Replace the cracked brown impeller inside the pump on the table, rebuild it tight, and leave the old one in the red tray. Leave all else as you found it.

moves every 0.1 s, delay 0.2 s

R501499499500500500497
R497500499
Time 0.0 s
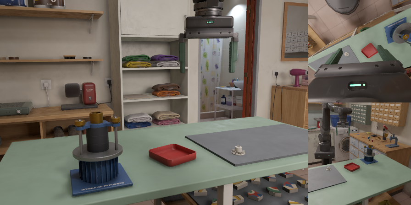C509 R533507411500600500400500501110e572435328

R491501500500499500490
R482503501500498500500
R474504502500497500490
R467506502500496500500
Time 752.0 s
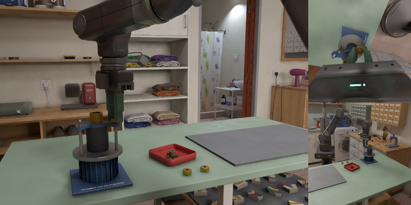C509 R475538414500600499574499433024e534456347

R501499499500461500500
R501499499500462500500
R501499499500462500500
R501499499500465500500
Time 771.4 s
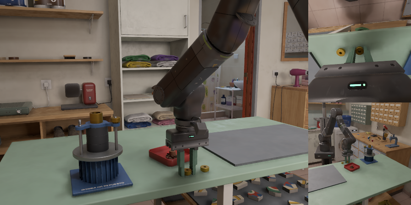C509 R523579423500600500406500466024e547457360

R501499499500500500494
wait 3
R501493499
R501486499
R501478499
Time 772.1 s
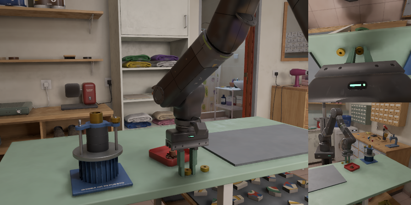C509 R523579422500600500406500466023e548456360

R500471499
R500464499
R501460499
R501458499
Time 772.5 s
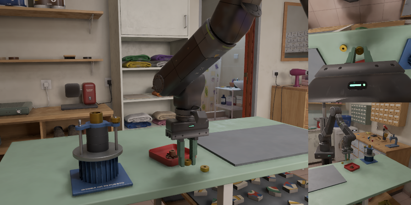C509 R522568422500600500406500466023e551451355

R501457498
R500457498
R498459498
R491461497
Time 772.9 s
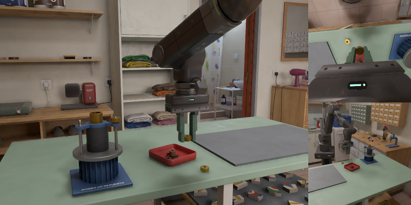C509 R522550422500600500406500466023e557446347

R484463494
R475470492
R468476491
R463485490
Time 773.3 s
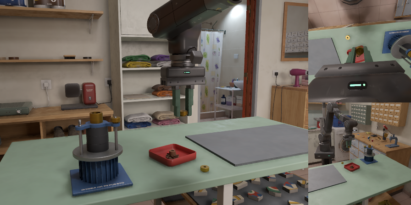C509 R517533421500600500406500466023e557444343

R461493490
R460497491
R460498491
R460498491
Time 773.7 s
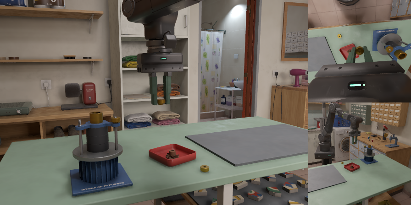C509 R500528417501600500406500466023e549446343

R460499490
R460500490
R461500490
R461499490
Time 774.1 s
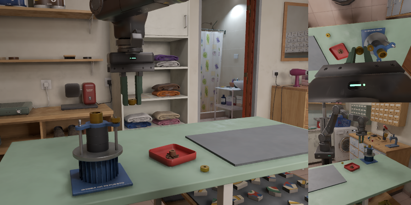C509 R481528413500600500406500466023e539452343

R461500489
R462500489
R466501491
R477507494
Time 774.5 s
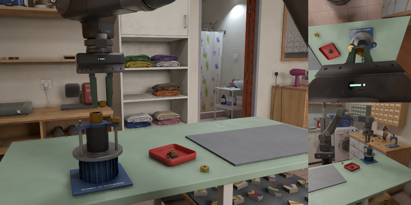C509 R465528409500600500406500466023e531457344

R488513497
R496511499
R499507500
R501503499
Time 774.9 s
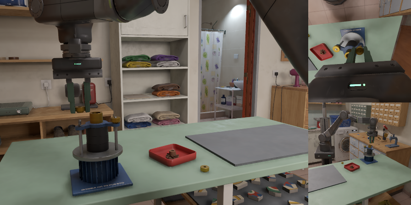C509 R454532406500600500406500466023e523464345

hold
R501499499
hold
hold
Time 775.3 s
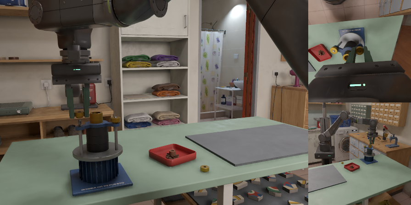C509 R454534406500600500406500466023e522464345

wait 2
R501500500
R501500501
hold
R501500500
R501501499
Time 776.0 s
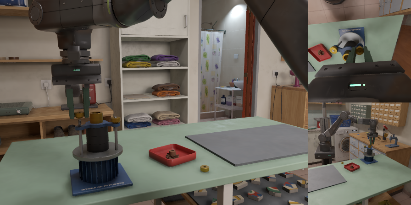C509 R454534407500600500406500466023e522464345

R501502499
R501502499
R501502499
R501501500
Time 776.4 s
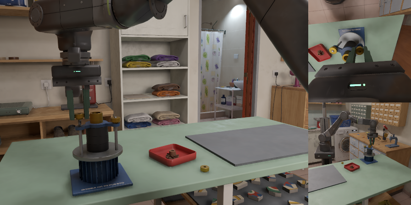C509 R454535407500600500406500466023e522464345

R501501500
R501502499
R501502499
R501502499
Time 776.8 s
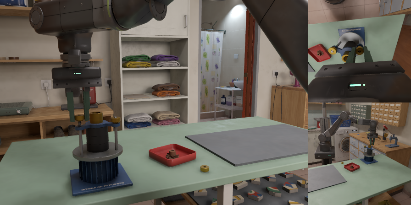C509 R454536407500600500406500466023e522465345

R501502499
R501502499
R501502499
R501502499
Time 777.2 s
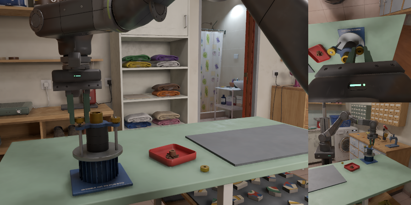C509 R453537407500600500406500466023e522465345

R501499499
hold
hold
hold
hold
hold
R501499499500500500506
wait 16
R501499499500501501500
R501499499500507501500
R501499499500513500500
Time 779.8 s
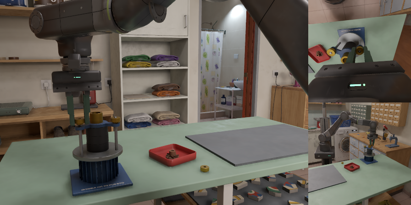C509 R453538407500600500406500466024e522465345

R501499499500515500500
R501499499500515500500
R501499499500515500500
R501499499500515500500
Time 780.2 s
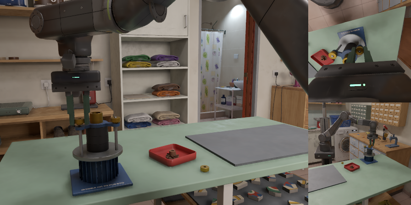C509 R453538407500600500401500485024e522465345

R501499499500515500500
R501499499500515500500
R501499499500515500500
R501499499500514501500
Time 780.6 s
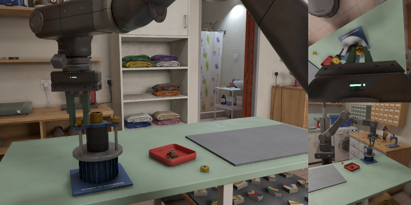C509 R454538407500600500400500505024e522465346

R501499499500514500500
R501499499500515500500
R501499499500515500500
R501499499500515500500
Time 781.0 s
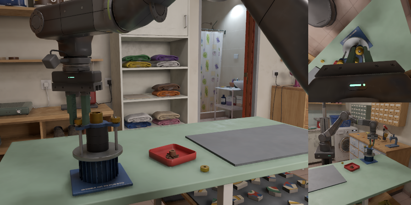C509 R454538407500600500404500527024e522465346

R501499499501515500500
R501499499501515500500
R501499499500515500500
R501499499500513500500
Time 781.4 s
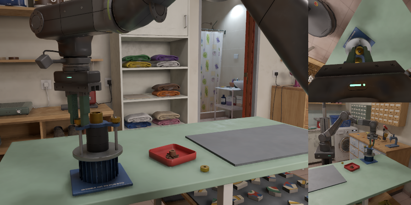C509 R454538407500600500414500552024e522465345

R501499499500508501500
hold
R501499499500500500500
hold
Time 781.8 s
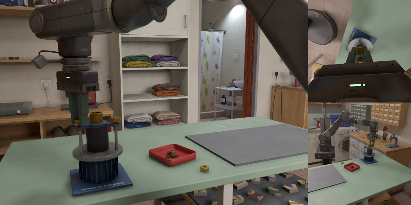C509 R454538407500600500423500564024e522465345

hold
R501499499500503500500
R501499499500517500500
R501499499500531500500
R501499499500537500500
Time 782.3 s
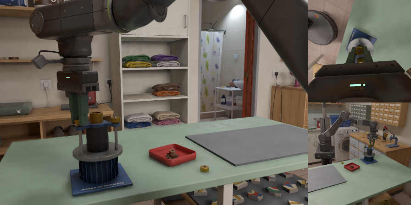C509 R454538407500600500425500566024e522465345

R501499499500538500500
R501499499500538500500
R501499499500534500500
R501499499500519500500
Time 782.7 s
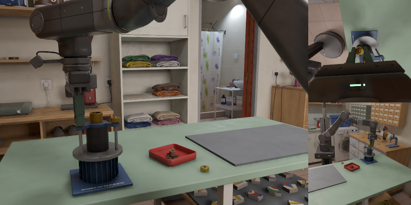C509 R454538407500600500476500597024e522465345

R501499499500506500500
hold
hold
R501499499500500500514
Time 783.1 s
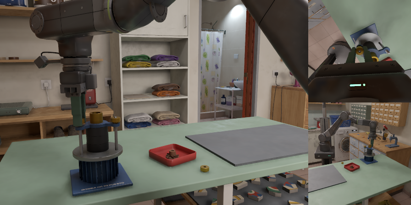C509 R454538407500600500500500600023e522465345

hold
hold
hold
hold
hold
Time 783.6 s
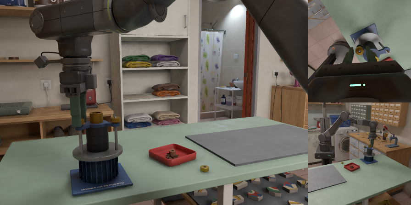C509 R454538407500600500500500600037e522465345

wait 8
R501499499500497500500
R501499499500486500500
R501499499500475500500
R501499499500471500500
R501499499500470500500
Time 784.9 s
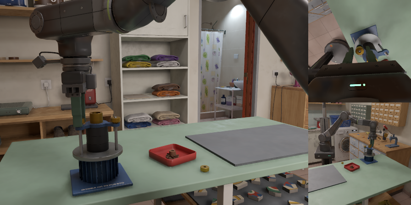C509 R454538407500600500480500598037e522465345

R501499499500470500500
R501499499500470500500
R501499500500470500500
R501499500500470500500
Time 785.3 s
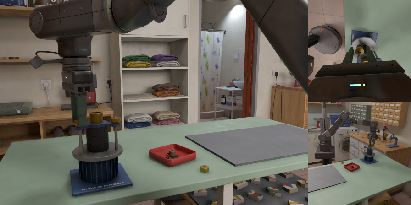C509 R454538407500600500438500578037e522465345

R501499499500470500500
R501499499500470501500
R502499499500470501500
R502499499500471500500
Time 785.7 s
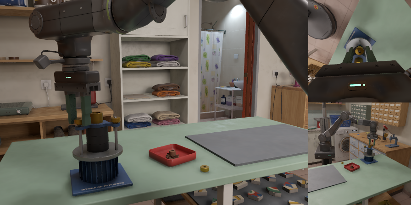C509 R453538407500600500409500542037e522465345

R501499499500471500500
R500499499500470500500
R501499499500470500500
R501499499500470500500
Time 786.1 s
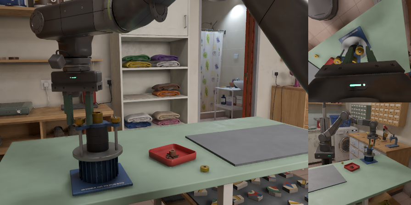C509 R454538407500600500400500497037e522465345

R501499499500470500500
R501499499501470500500
R501499499501470500500
R501499499500471500500
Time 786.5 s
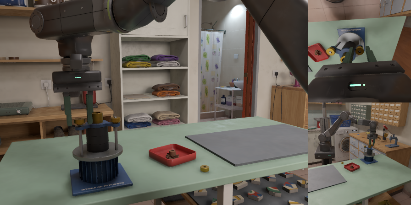C509 R453538407500600500412500452037e522465345

R501499500500471500500
R501499500500470500500
R501499499500470500500
R501499499500470500500
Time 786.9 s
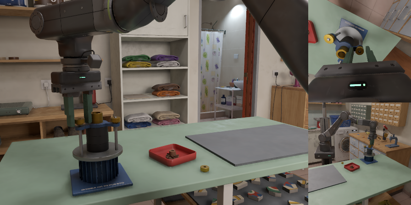C509 R453538407500600500443500418037e522465345

R501499499500470500500
R501499499500470500500
R501499499500473500500
R501499499500485500500
